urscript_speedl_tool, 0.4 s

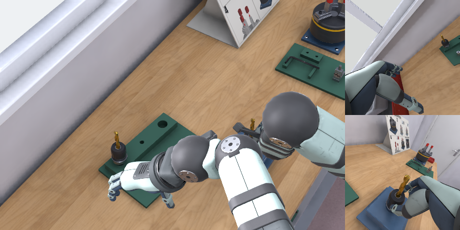R 184 1139 867, -39 89 22, 49 0 87, 19, tips 13 17 104, 13 60 105, 6 38 52, -9 36 47. L -64 882 544, 0 100 0, 94 0 -35, 81, tips 13 10 103, 18 -89 104, 3 -89 105, -11 -90 102. Base. Camera 1229, -1 77 64, 100 1 0

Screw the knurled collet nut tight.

speedl(in_tool([0.002, -0.001, 0.003, -0.13, 0.00, 0.27]), a=5) # right
rq_move(242) # right
set_thumb([0.000, 0.000, 0.000]) # right
set_index([0.000, 0.000, 0.000]) # right
set_middle([0.000, 0.000, 0.000]) # right
set_ring([0.000, 0.000, 0.000]) # right
speedl(in_tool([0.000, 0.000, 0.000, 0.00, 0.00, 0.00]), a=5) # left
rq_move(0) # left
set_thumb([0.000, 0.000, 0.000]) # left
set_index([0.000, 0.000, 0.000]) # left
set_middle([0.000, 0.000, 0.000]) # left
set_ring([0.000, 0.000, 0.000]) # left
set_base([0.000, 0.000, 0.000])
